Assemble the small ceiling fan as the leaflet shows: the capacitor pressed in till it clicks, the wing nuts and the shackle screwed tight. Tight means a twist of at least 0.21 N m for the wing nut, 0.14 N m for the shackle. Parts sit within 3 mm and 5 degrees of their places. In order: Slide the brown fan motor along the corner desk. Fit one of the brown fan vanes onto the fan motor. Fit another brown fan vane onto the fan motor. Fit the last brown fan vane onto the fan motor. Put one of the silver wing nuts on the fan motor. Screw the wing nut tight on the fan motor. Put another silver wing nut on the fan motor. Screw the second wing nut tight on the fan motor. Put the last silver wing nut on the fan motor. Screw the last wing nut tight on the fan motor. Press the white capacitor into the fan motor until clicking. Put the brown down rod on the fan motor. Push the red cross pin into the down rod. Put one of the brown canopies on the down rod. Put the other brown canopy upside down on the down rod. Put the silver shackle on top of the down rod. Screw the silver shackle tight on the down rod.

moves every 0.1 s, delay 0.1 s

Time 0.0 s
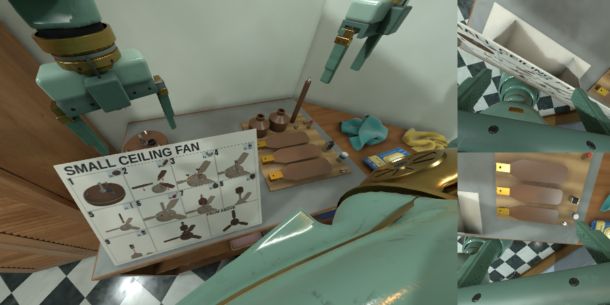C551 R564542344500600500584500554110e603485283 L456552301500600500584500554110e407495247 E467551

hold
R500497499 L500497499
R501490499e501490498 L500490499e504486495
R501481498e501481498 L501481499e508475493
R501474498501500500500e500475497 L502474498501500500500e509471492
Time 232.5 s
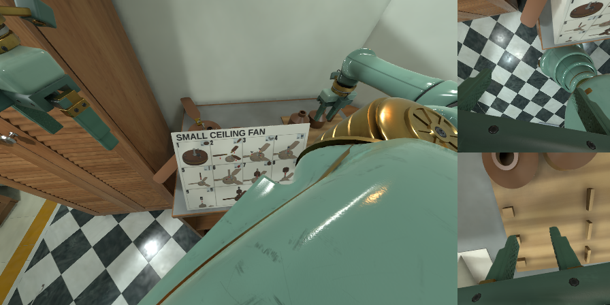C554 R601612371499600500599501513044e613550298 L435549293500600500596500471110e399504231 E454554

R549500476500505499500e506504473
R551500477500504499500e504504478
R551500477500504500500e502506482
R551501477500504500500e501506485
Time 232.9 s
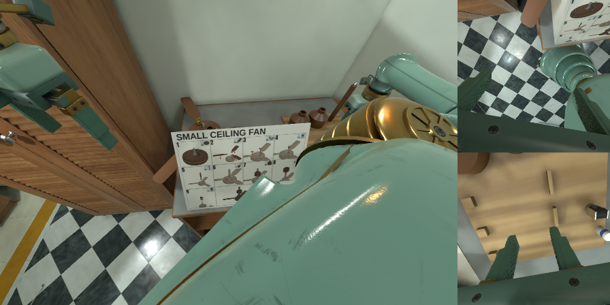C554 R622612361499600500600501506044e615552288 L435549293500600500596500471110e399503231 E454554

R550502478500505499500e501503490
R550502477499505499500e500503494
R548501477500504499500
R542506479500503499500
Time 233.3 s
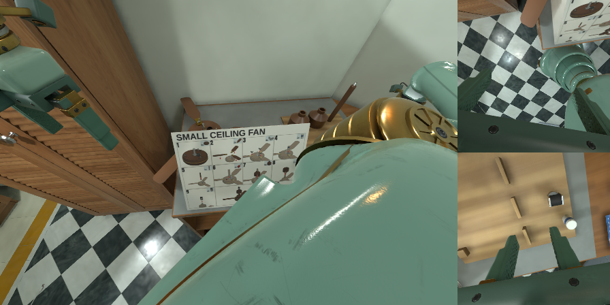C554 R644612351499600500600501500044e615553285 L435549293500600500596500471110e399503231 E454554

R533514483500503499500
R522524490
R513531496500501499500
R506530499500501499500
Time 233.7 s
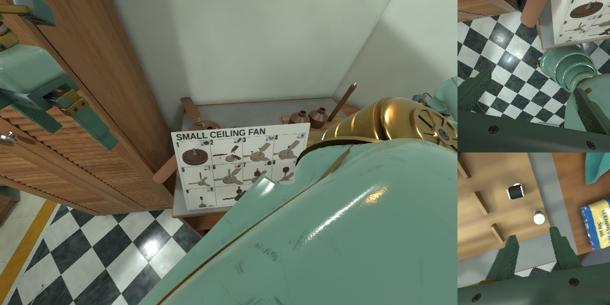C554 R656620345499600500600501496044e614558288 L435549293500600500596500471110e399503231 E454554

R502524500
R500514500
hold
hold
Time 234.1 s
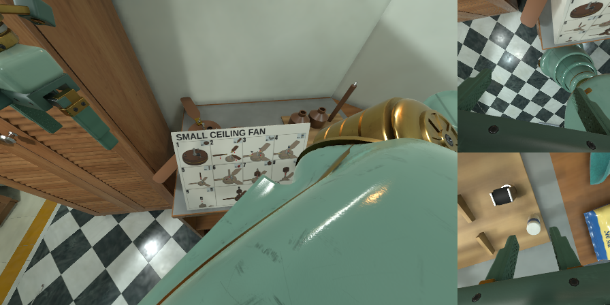C554 R657628344499600500600501495044e612561289 L435549293500600500596500471110e399503231 E454554

hold
hold
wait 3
R500507500
R500515500
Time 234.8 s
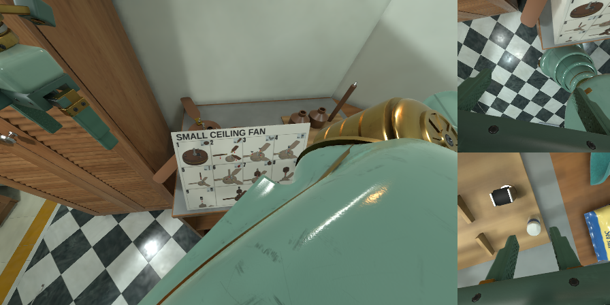C554 R657629344500600500600500495044e612561290 L435549293500600500596500471110e399503231 E454554

R500520500
R500521499
R500517499
R500511499
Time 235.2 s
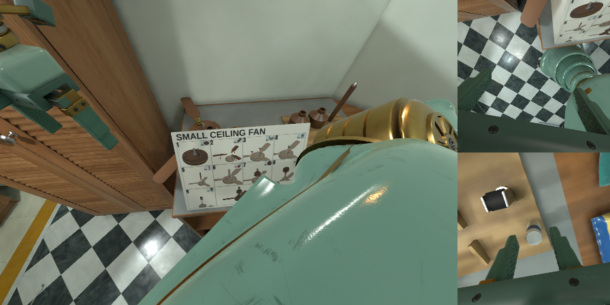C554 R657637344500600500600500495044e610565293 L435549293500600500596500471110e399503231 E454554

R500505500
hold
hold
hold
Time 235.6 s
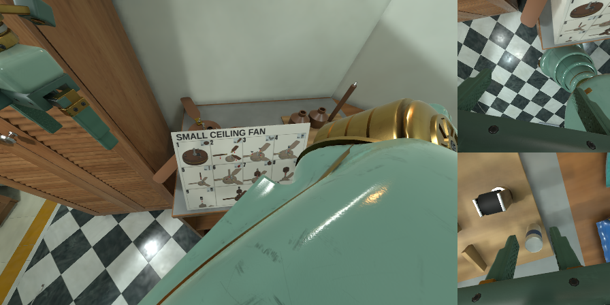C554 R657639344500600500600500495044e610566293 L435549293500600500596500471110e399503231 E454554

R500500499500500500460
R500500499500500500460
R500500500500500500468
hold
R500493500
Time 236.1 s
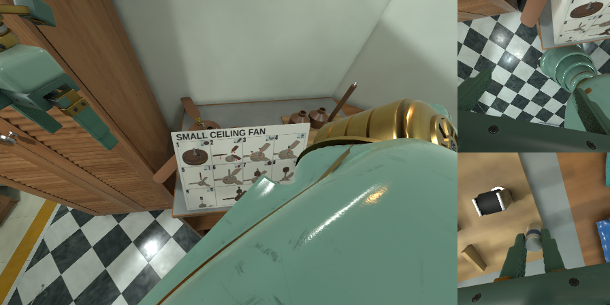C554 R657639344500600500600500496021e609566293 L435549293500600500596500471110e399503231 E454554

R500482500
R500469500
R501459499
R498455500500499500500
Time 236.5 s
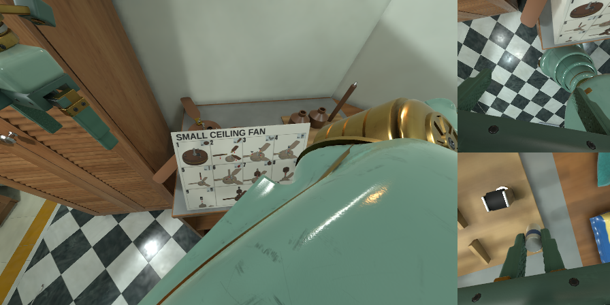C554 R657630345500600500600500496021e612560289 L435549293500600500596500471110e399503231 E454554

R492455503500497500500
R482464509500493501500e505487494
R471477515500489501500
R461489520500486501500
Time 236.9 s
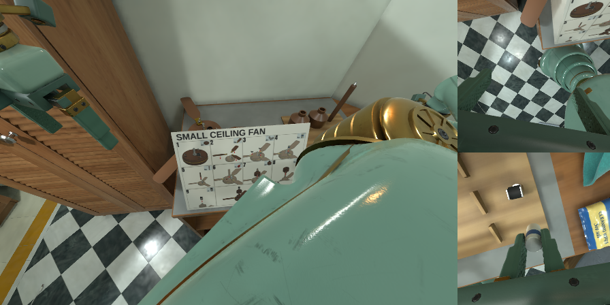C554 R652613347500600500600500503021e615554285 L435549293500600500596500471110e399503231 E454554

R453496522499483501500
R448499524500482501500e499501506
R445499525500482501500e498502511
R445499526500482501500e497502517
